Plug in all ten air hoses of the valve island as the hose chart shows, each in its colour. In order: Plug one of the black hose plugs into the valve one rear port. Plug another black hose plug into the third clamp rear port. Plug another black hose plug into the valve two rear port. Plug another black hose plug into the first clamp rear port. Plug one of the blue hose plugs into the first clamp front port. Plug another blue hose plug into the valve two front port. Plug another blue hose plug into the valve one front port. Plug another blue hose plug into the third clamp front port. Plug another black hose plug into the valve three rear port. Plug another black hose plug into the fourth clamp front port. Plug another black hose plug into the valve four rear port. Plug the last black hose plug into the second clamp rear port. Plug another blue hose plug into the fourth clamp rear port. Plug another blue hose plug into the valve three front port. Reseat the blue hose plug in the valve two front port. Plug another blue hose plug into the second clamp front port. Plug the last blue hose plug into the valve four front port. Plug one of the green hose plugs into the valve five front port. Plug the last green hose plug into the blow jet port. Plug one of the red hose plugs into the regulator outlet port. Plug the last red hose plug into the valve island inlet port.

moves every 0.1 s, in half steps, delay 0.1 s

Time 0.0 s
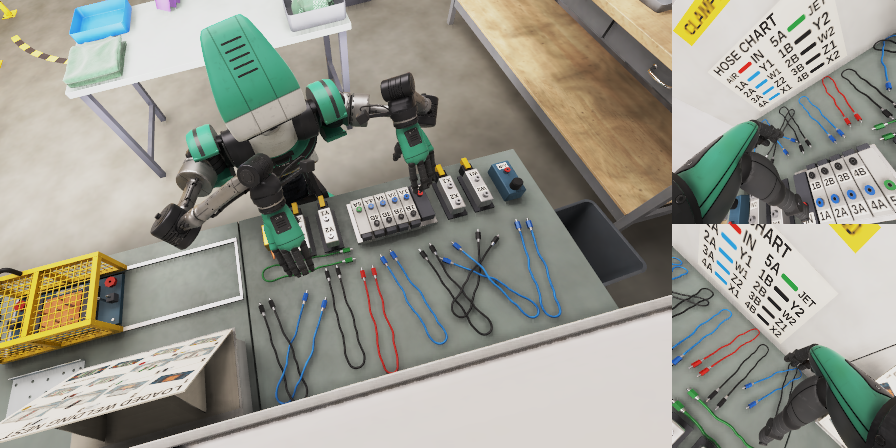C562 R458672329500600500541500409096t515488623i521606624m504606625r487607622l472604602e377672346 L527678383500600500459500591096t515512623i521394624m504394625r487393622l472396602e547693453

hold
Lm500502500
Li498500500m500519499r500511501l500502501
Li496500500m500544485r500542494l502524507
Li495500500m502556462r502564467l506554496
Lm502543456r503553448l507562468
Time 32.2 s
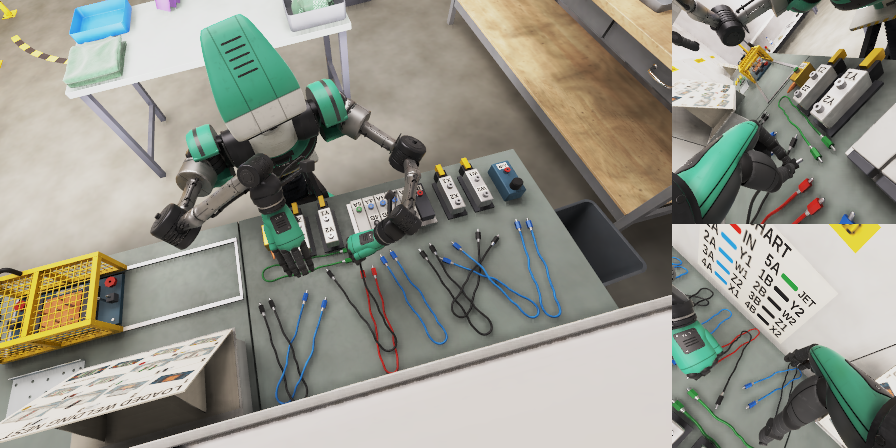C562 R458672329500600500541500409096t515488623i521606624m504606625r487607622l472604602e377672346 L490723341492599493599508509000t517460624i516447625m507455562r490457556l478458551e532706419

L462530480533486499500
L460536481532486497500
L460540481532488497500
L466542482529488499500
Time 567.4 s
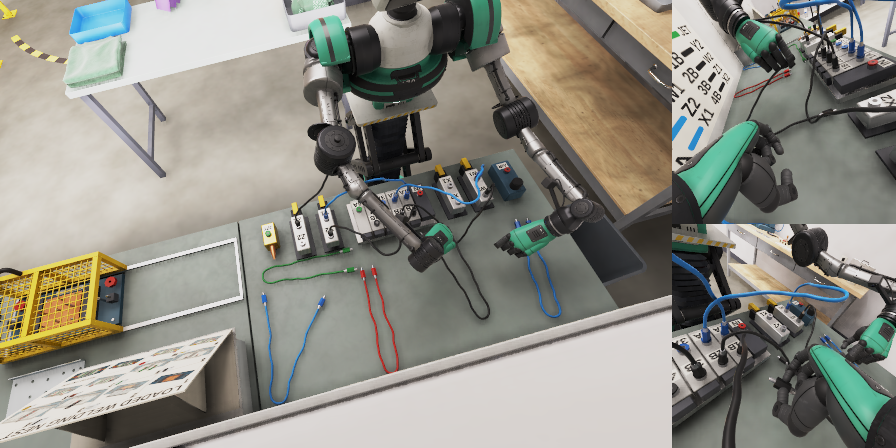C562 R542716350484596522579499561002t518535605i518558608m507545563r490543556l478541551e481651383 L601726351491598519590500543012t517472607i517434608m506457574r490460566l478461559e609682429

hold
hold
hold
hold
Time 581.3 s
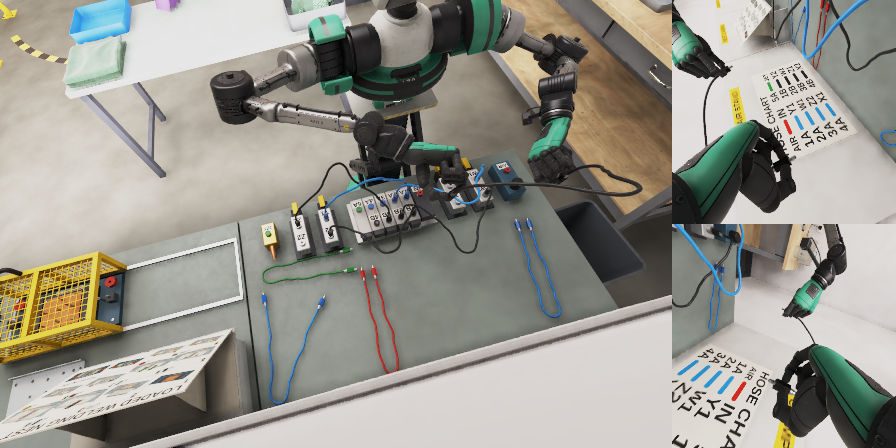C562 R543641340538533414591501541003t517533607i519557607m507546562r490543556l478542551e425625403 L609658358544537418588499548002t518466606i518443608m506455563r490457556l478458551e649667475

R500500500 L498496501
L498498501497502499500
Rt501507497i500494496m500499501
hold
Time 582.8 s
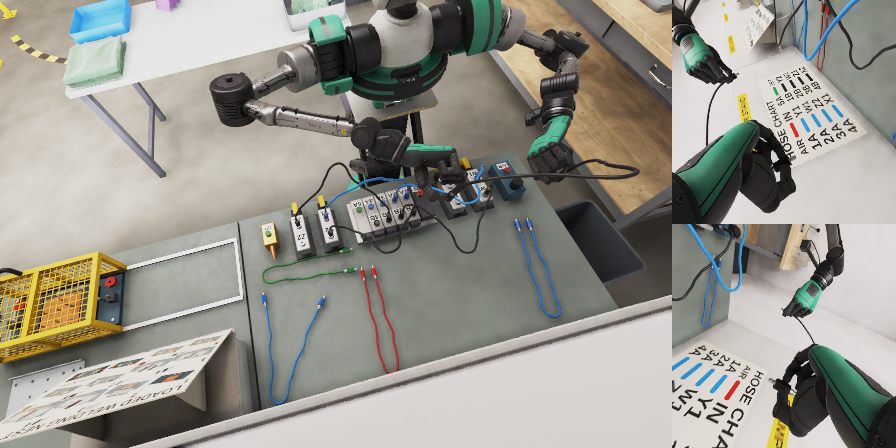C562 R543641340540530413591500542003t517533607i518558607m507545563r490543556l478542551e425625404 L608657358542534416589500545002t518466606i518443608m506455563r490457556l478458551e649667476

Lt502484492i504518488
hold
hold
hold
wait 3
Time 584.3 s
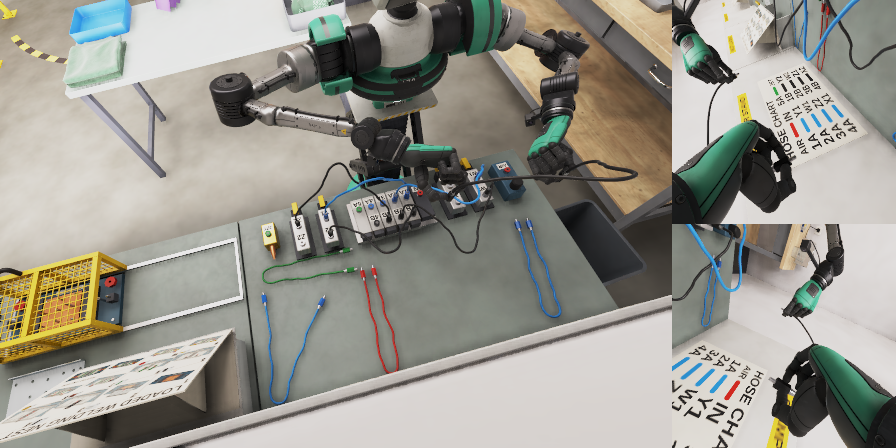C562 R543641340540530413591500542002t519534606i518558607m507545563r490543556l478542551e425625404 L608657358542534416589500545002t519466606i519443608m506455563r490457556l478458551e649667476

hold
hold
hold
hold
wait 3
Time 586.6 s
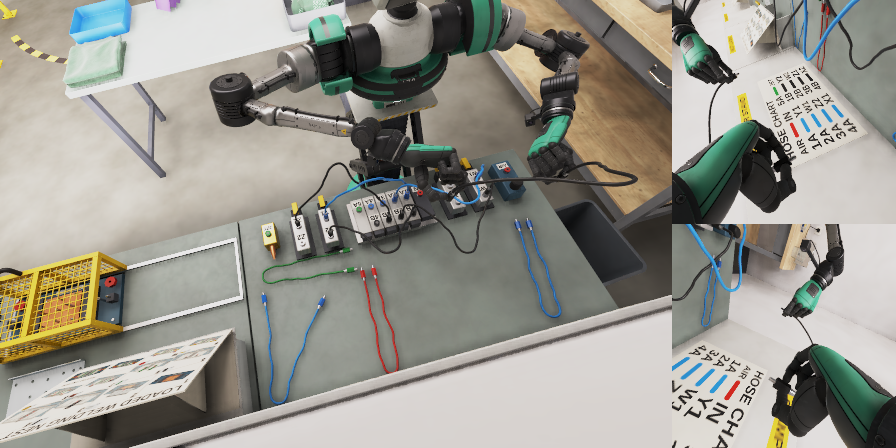C562 R543641340540530413591500542002t519534606i518558607m507545563r490543556l478542551e425625404 L608657358542534416589500545002t519466606i519443608m506455563r490457556l478458551e649667476

Rt499507497
hold
hold
hold
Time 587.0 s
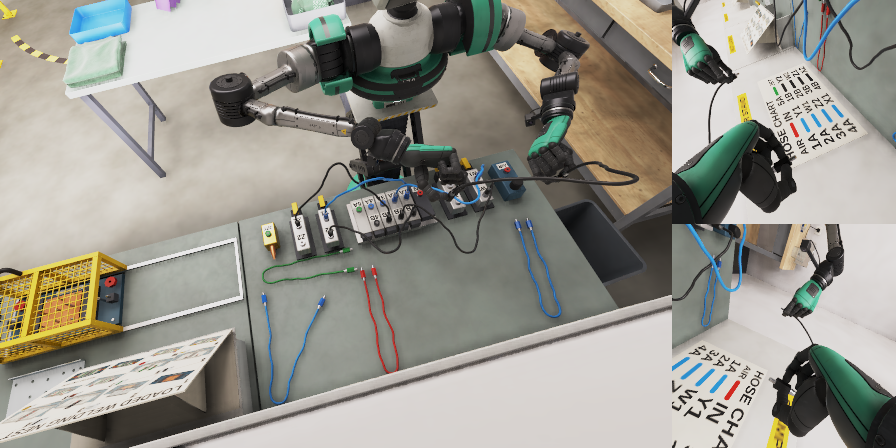C562 R543641340540530413591500542002t518534606i518558608m507545563r490543556l478542551e425625404 L608657358542534416589500545003t519466607i519444608m506455563r490457556l478458551e649667476

hold
hold
hold
hold
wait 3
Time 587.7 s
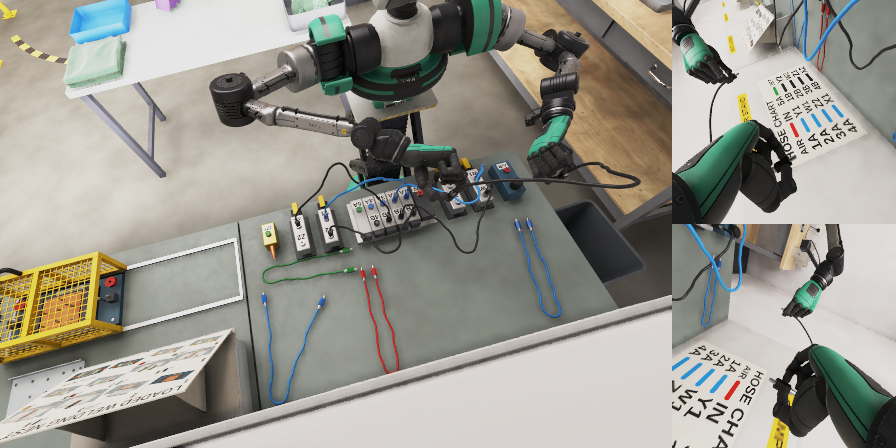C562 R543641340540530413591500542002t518534606i518558608m507545563r490543556l478542551e425625404 L608657358542534416589500545003t519467607i519444608m506455563r490457556l478458551e649667476

hold
hold
hold
hold
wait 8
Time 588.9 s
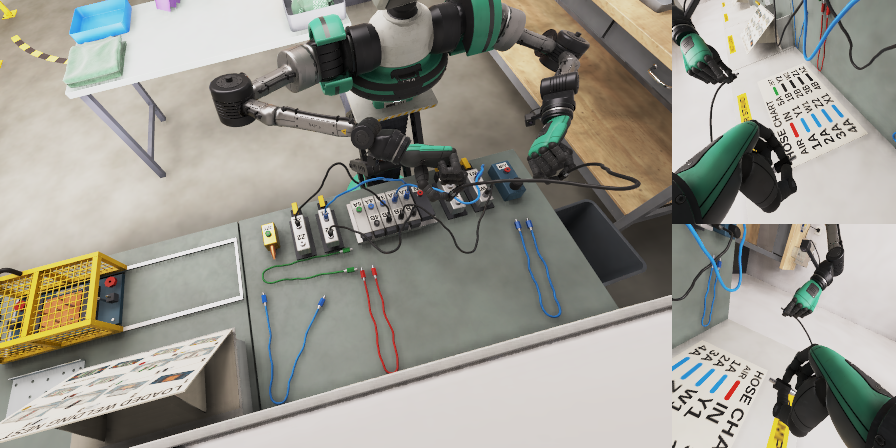C562 R543641340540530413591500542002t518534606i518558608m507545563r490543556l478542551e425625404 L608657358542534416589500545003t519467607i519444608m506455563r490457556l478458551e649667476

hold
hold
hold
hold
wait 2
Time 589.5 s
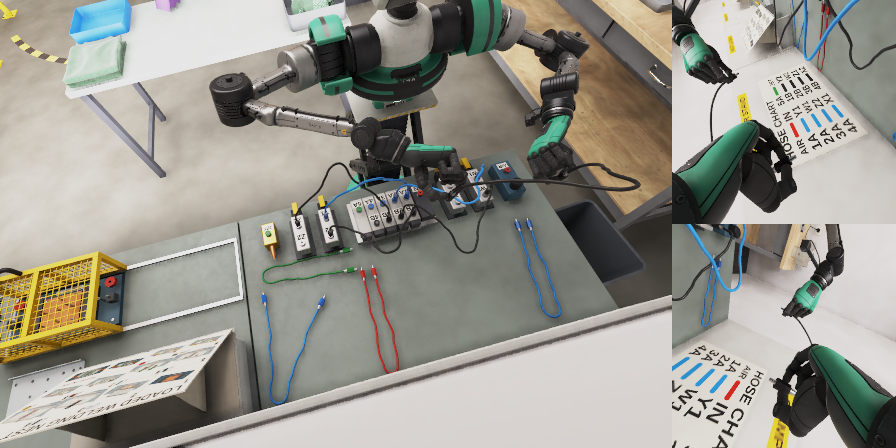C562 R543641340540530413591500542002t518534606i518558608m507545563r490543556l478542551e425625404 L608657358542534416589500545003t519467607i519444608m506455563r490457556l478458551e649667476

hold
hold
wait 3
B499500500
B493500500
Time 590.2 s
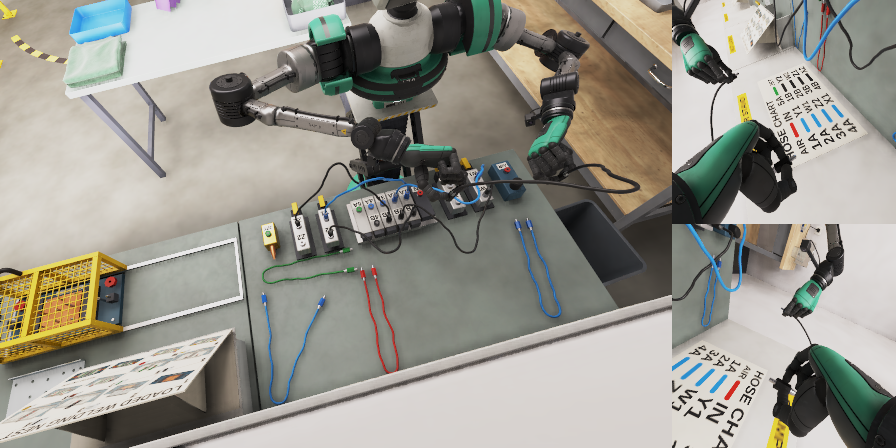C562 R543641340540530413591500542002t518534606i518558608m507545563r490543556l478542551e425625404 L608657358542534416589500545003t519467607i519444608m506455563r490457556l478458551e649667476

B481500500
B466500500
B453500500
B443500500
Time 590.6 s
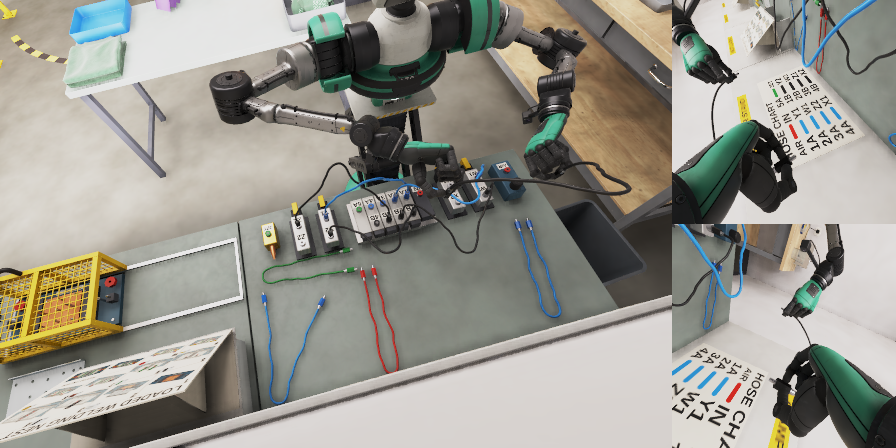C562 R541642347540530413591500542002t517534606i518558608m507545563r490543556l478542551e422625415 L606658365542535416589500545003t519467607i519444608m506455563r490457556l478458551e646667488

B437500500
B434500501
B435500501
B439500500
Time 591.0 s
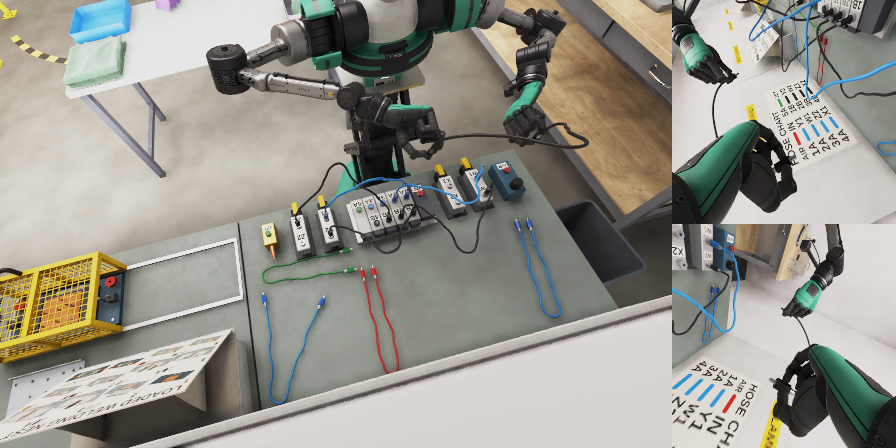C562 R534641374540530413591500542002t517534606i518558608m507545563r490543556l478542551e415625440 L600657391542534416589500545003t519467607i519444608m506455563r490457556l478458551e639667513

B447500500
B458500500
B471500500
B486500500
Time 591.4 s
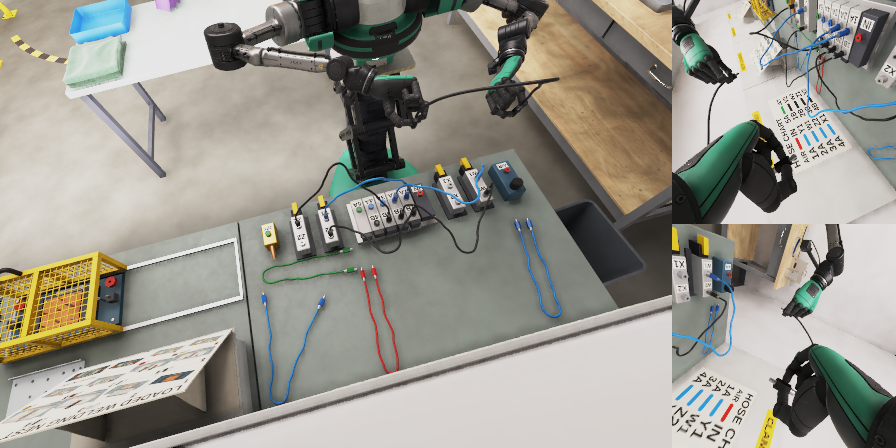C562 R529640394540529413591500542002t517534606i518558608m507545563r490543556l478542551e411625457 L594657412542534416589500545003t520467607i519444608m506455563r490457556l478458551e635667530

hold
hold
hold
hold
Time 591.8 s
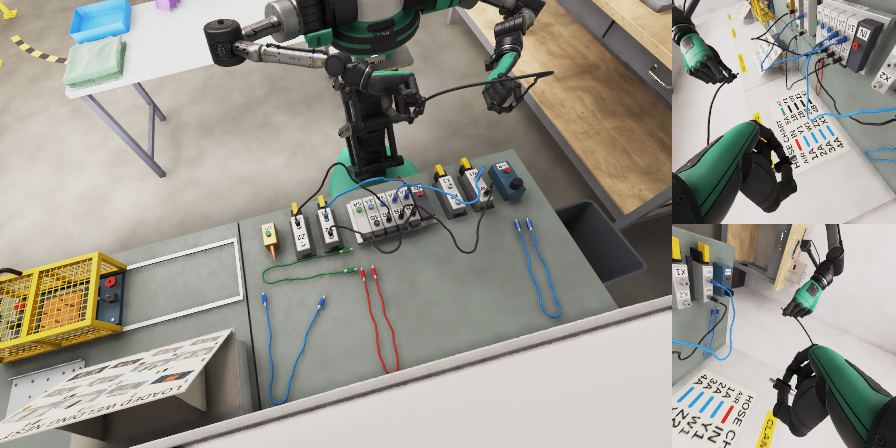C562 R529642394540530413591500542002t517534606i518558608m507545563r490543556l478542551e410626458 L594658412542535416589500545003t520467607i519444608m506455563r490457556l478458551e635667531

hold
hold
hold
hold
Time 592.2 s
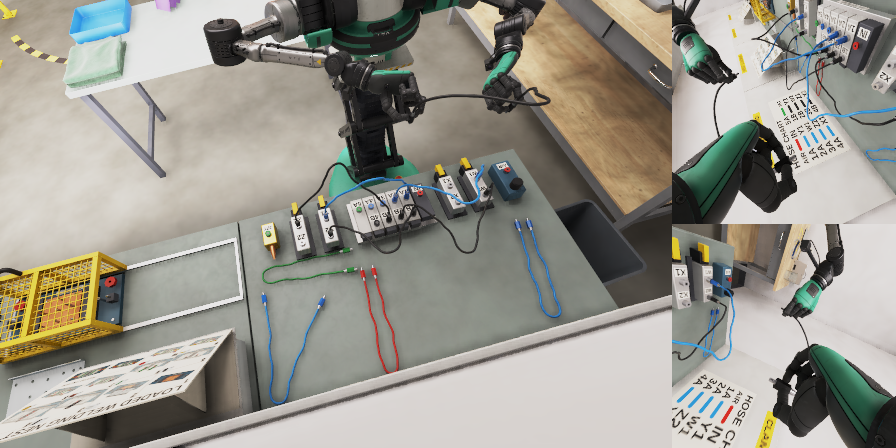C562 R528641395540529413591500542002t517534606i518558608m507545563r490543556l478542551e410625458 L594657413542534416589500545003t520467607i519444608m506455563r490457556l478458551e635667531

R490508507493500497500 L488506501496500498500
R479512522485500493500 L473510507489500495500
R465522534476500490500t501507496 L458518512484500491500
R459528536471500486500i501494497 L450522513482500491500
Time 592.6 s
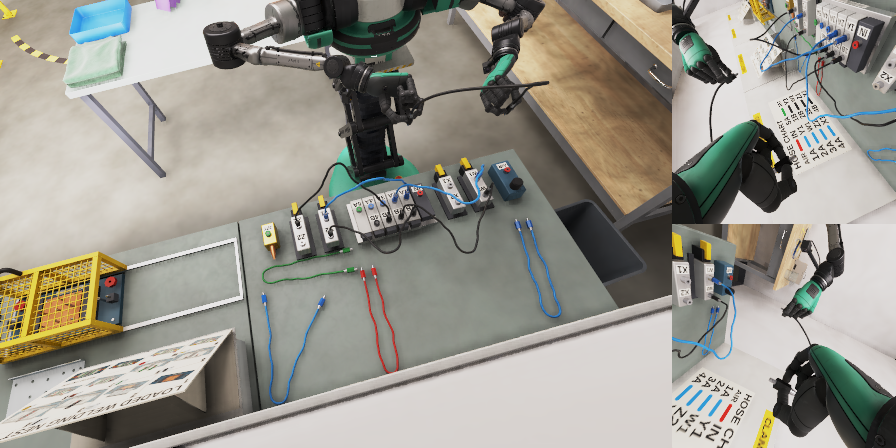C562 R526642397541523412591500542002t517534606i518558608m507545563r490543556l478542551e406632461 L591659413543530415589500545003t520467607i519444608m506455563r490457556l478458551e633670531

R460536530475500488500i501493496 L454528510482500491500
R465538520480500492500t502509495i502492495 L463528506483500493500
R470536513484500494500i502492496 L469528504485500493500
R472538509488500496500t501506497i501494497 L473528504491500497500
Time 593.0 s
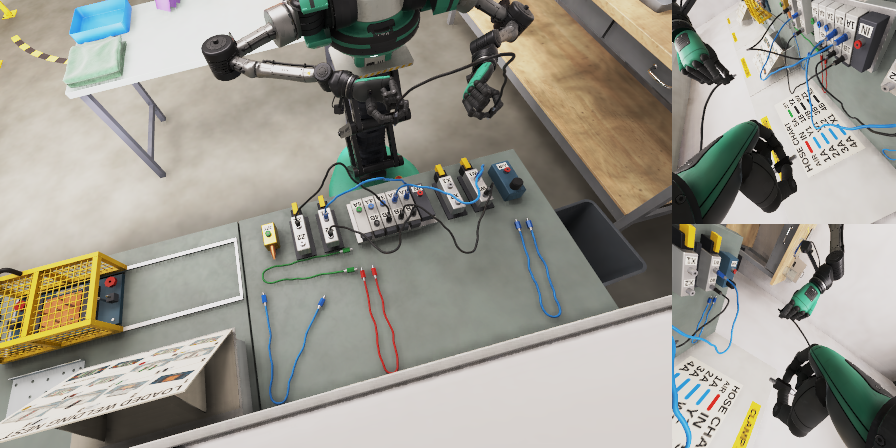C562 R519648402542507409591500542002t518534606i518558608m507545563r490543556l478542551e400643467 L583663414544518412589500545003t520467607i519444608m506455563r490457556l478458551e630678532

R473538507493500497500 L476528504496500498500
R473540507496500498500 L481526504497500499500
R475540505496500498500 L482528503
R478542503 L484530501
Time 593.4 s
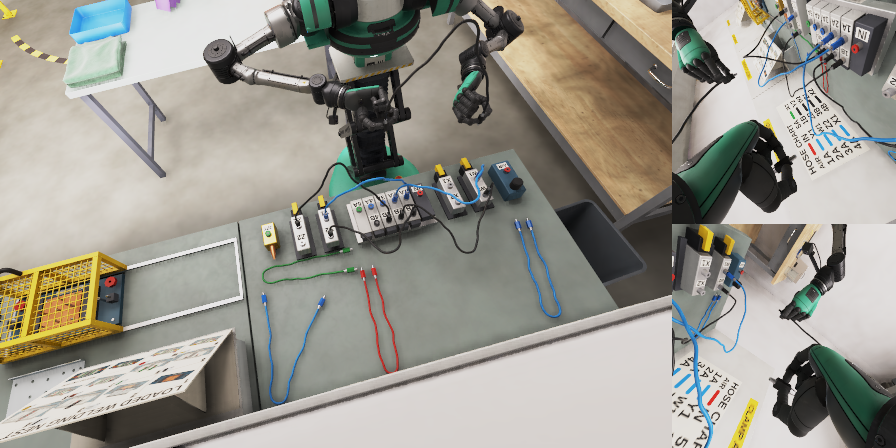C562 R513656404542500409591500542002t518534606i518558608m507545563r490543556l478542551e396652476 L578669415544513411589500545003t520467607i519444608m506455563r490457556l478458551e624686534

R480542502497500499500 L484530501499500498500
R480540502497500499500 L484530501
R477550502496500498500 L483536500499500498500
R472564498496502498500 L480546499
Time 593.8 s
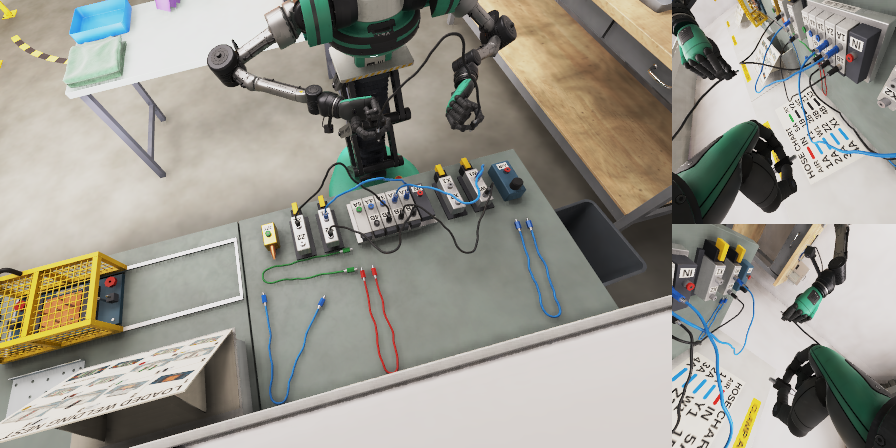C562 R509664404543498410591500543002t518534606i518558608m507545563r490543556l478542551e395662482 L575675415545512411589500545003t520467607i519444608m506455563r490457556l478458551e621690535

R467580494e514588559 L480556499497500499500
R470582492 L480558499
R476582490 L482560495
R480580489503500501500t501507497i502493496 L484558494503500501500
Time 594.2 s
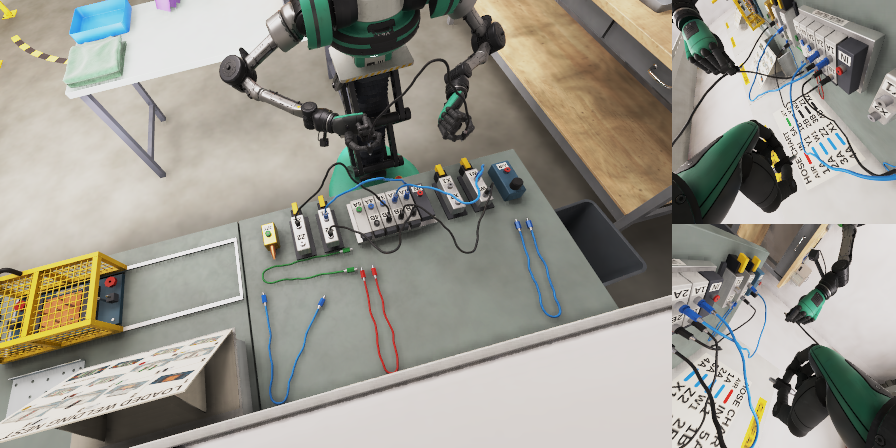C562 R503680403542497409591500542002t518534606i518558608m507545563r490543556l478542551e398678493 L571686415545511411589500545003t520467607i519444608m506455563r490457556l478458551e614697538

R485576489504500502500t501506497i501494496 L489554491
R489568488 L492548491504500502500
R493550490503500501500 L494536492
R497534492 L497526495
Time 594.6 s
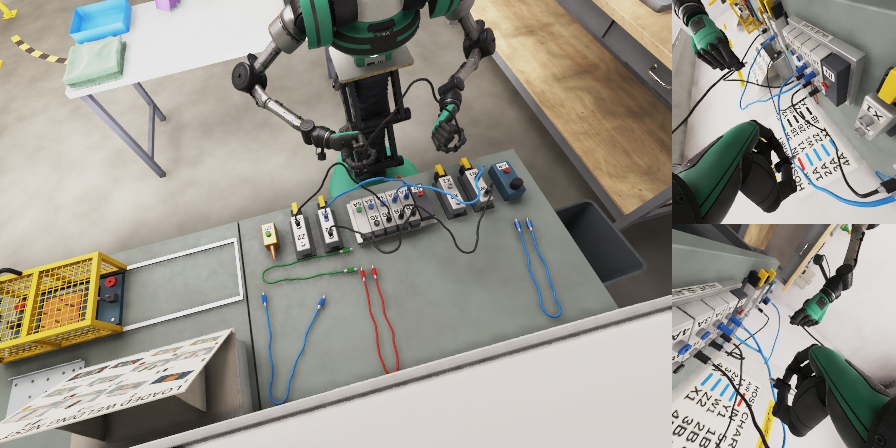C562 R500695401542498409591500542002t518534606i518558607m507545563r490543556l478542551e403687497 L568697413545513411589500545003t520467607i519444608m506455563r490457556l478458551e609701539

R499520496 L498514497
L497506499503500501500
R500502500501500502500
hold
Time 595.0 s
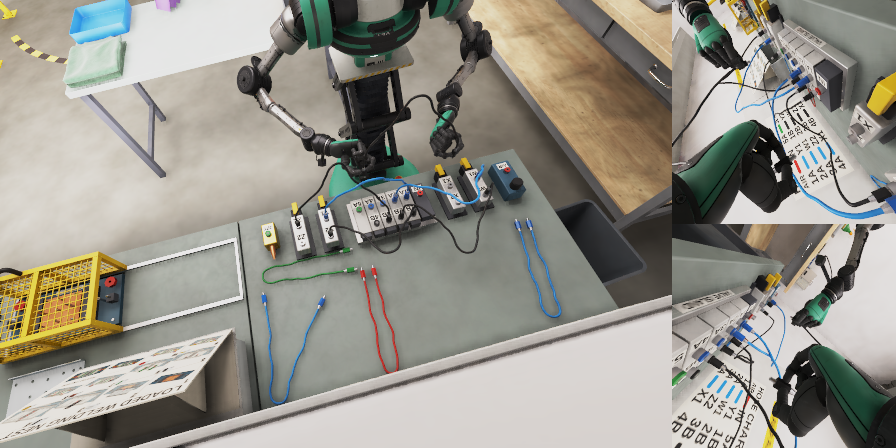C562 R500698400542499409591500542002t518534606i518558607m507545563r490543556l478542551e404688497 L568700412544514412589500545003t520467607i519444608m506455563r490457556l478458551e608701538

hold
hold
hold
L503498501t500483492i504518486
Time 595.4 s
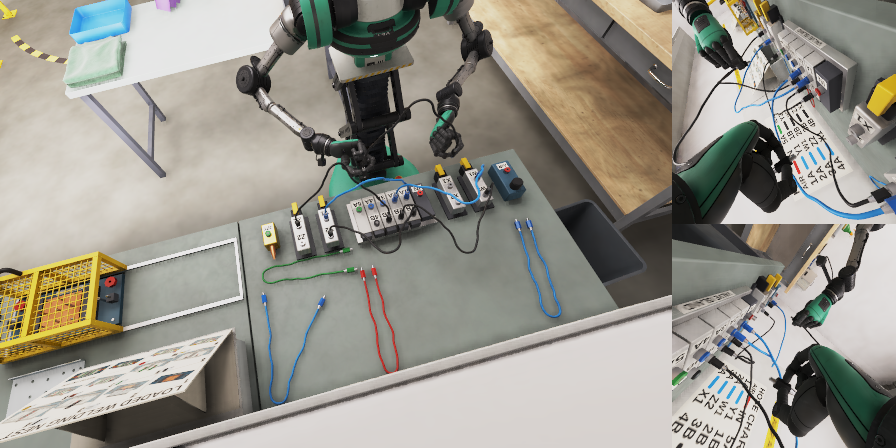C562 R500698400542500409591500542002t518534606i518558607m507545563r490543556l478542551e404687497 L568700412544514412589500545003t520467607i519444608m506455563r490457556l478458551e608701538

hold
hold
hold
hold
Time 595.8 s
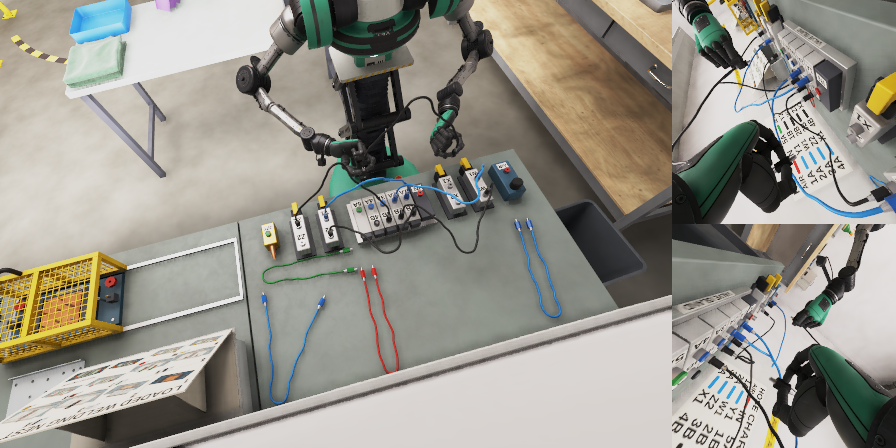C562 R500698400542500409591500542002t518534606i518558607m507545563r490543556l478542551e404687497 L568700412544514412589500545003t519467607i519444608m506455563r490457556l478458551e609701539

R500504490 L502506492
R502510479504500502500 L505512482
R507518464507500503500 L508520470501500502500
R507522454509500503500 L510522462
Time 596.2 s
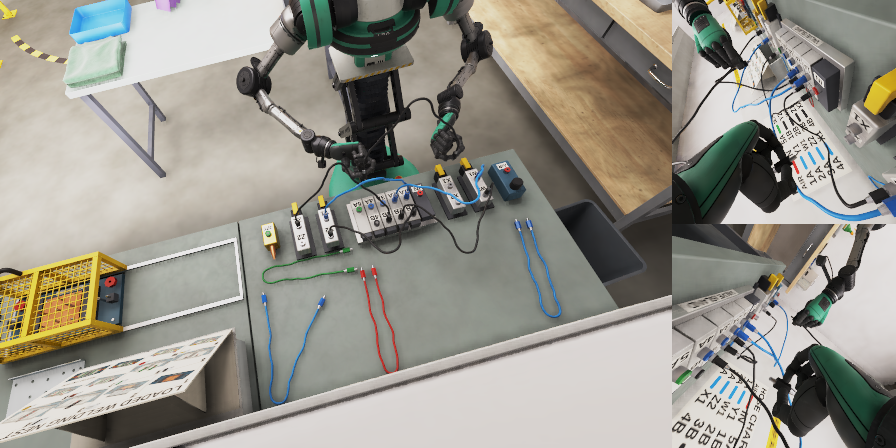C562 R500700396542502409591500542002t518534606i518558607m507545563r490543556l478542551e405687493 L569702409545514412589500545003t519467607i519444608m506455563r490457556l478458551e608701536

R509524450511500505500i501493496 L510524459502500503500
R509524450511500505500t501509496i502491496 L510524459
R512524450509500503500t501510495i502490495 L509524460504500502500
R512522450509500503500t501512494i503488493 L509524460
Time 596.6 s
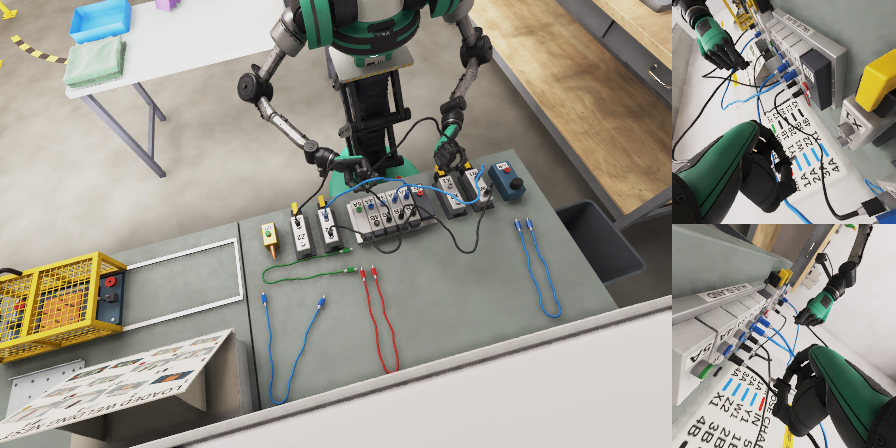C562 R502706386542509410591500542002t518534606i519558608m507545563r490543556l478542551e409687483 L571707401545516412589500545003t519467607i519444608m506455563r490457556l478458551e606702530

R515520451508500504500t501514493i502487492 L510522459504502502500
R513520452508502504500t501515491i501485490 L510524459
R515518458507500503500t502516490i496487491 L510520462504500502500
R512514465507500503500 L507518468504500502500
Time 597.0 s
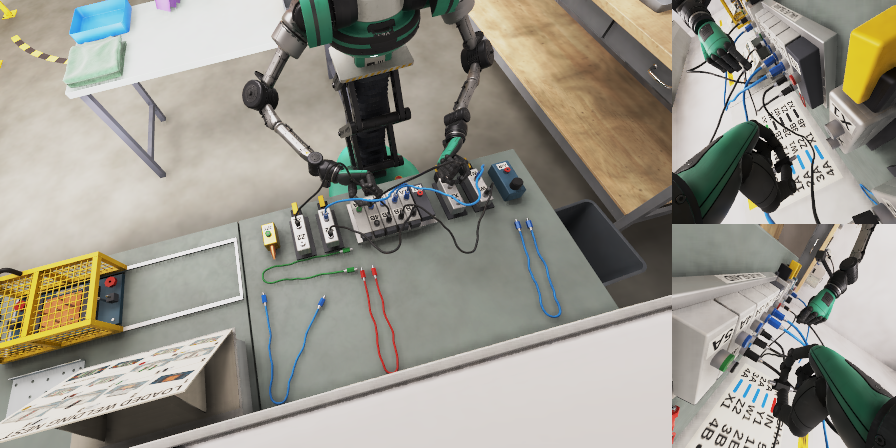C562 R505710376541515410591500541002t517534606i521557607m507545563r490543556l478542551e414687475 L573712393544519412589500545003t519467607i519444608m506455563r490457556l478458551e606701523

R509510474 L507510478
R505506482t503512493i500490494m500501499 L504506485
Rt502510494i499492495 L503502493
Rt502506496i499495497 L501500497
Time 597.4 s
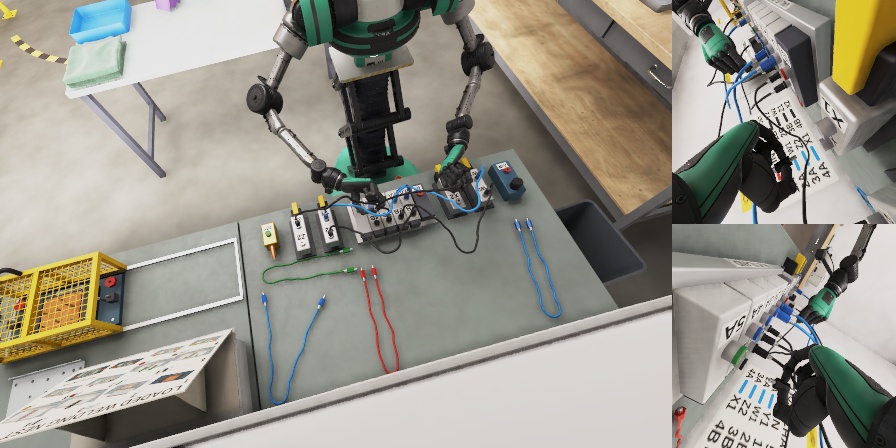C562 R507712372541517410591500542002t518534606i521558607m507545562r490543556l478542551e417687471 L574713389544520412589500545003t519467607i519444608m506455563r490457556l478458551e605700520

R500500500
Ri500494497
hold
hold
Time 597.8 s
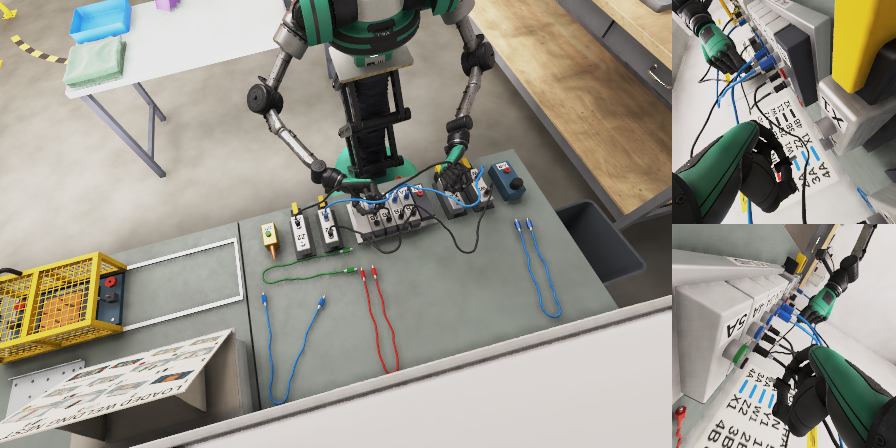C562 R507712372541517410591500542003t519534606i518558607m507546562r490543556l478542551e417687471 L574714389544520412589500545003t519467607i519444608m506455563r490457556l478458551e606700520

hold
hold
hold
hold
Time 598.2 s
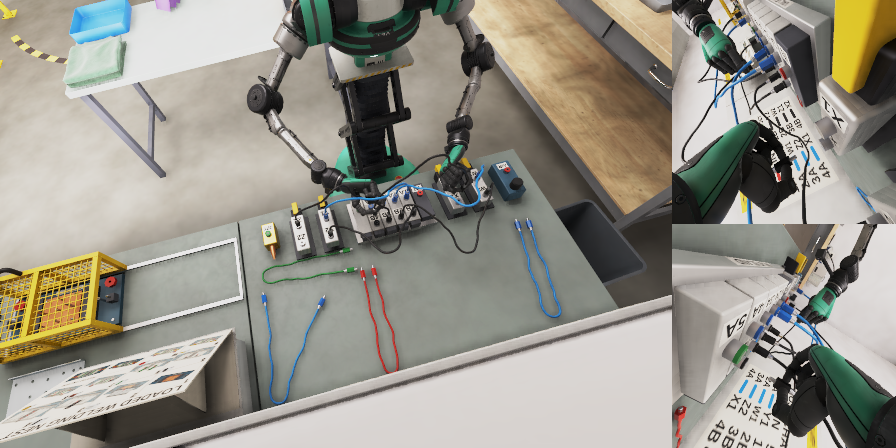C562 R507712372541517410591500541003t519534606i518558607m507546562r490543556l478542551e417687471 L574714389544520412589500545003t519467607i519444608m506455563r490457556l478458551e606700520

hold
hold
hold
hold
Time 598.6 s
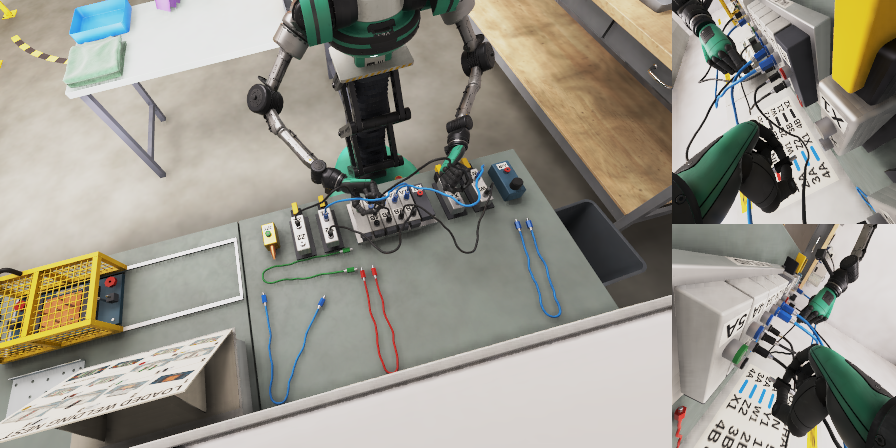C562 R507712372541517410591500541003t519534606i518558608m507546562r490543556l478542551e417687471 L574714389544520412589500545003t519467607i519444608m506455563r490457556l478458551e606700520

hold
hold
hold
hold
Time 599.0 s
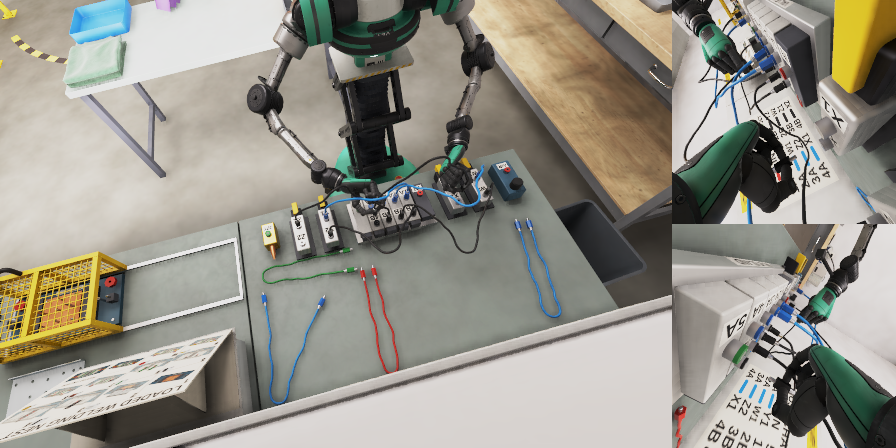C562 R507712372541517410591500541002t519534605i518558608m507546562r490543556l478542551e417687471 L574714389544520412589500545003t519467607i519444608m506455563r490457556l478458551e606700520

hold
hold
hold
Rt500505498m500499501
hold
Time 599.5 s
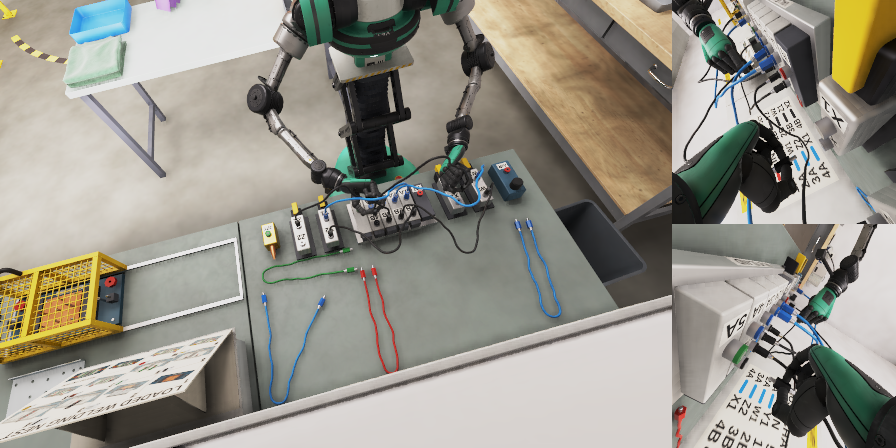C562 R507712372541517410591500541002t519535605i518558608m507546562r490543556l478542551e417687471 L574714389544520412589500545003t519467607i519444608m506455563r490457556l478458551e606700520

hold
hold
hold
hold
